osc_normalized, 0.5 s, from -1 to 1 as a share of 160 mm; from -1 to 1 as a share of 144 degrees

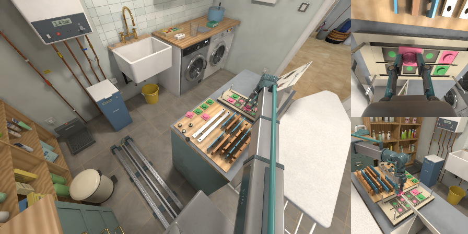R 830 325 932, 4 5 -100, -14 99 5, 32. Base. Camera 6 225 1613, 42 45 -79, 73 -68 0

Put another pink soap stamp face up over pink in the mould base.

[0.438, -0.242, -0.136, 0.004, -0.006, 0.003, 1.00, 0.000, 0.000, 0.000]
